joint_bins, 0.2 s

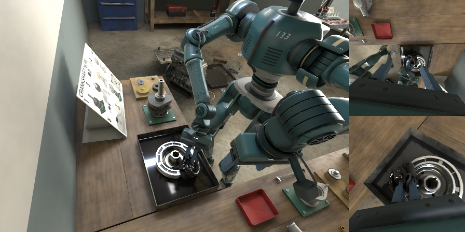R joints 84 -10 -120 66 -115 38 58, 519 165 72, 42 35 -84, 64 -77 0, 12. L joints 109 48 -103 64 -67 98 82, 535 347 333, -9 -19 -98, 91 -42 0, 76. Torso joints 456. Base. Camera 819 443 699, -42 -58 -70, -86 49 11

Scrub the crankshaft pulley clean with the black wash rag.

136 152 124 174 98 133 161 18 128 128 128 128 128 128 128 175 128 128 128 128
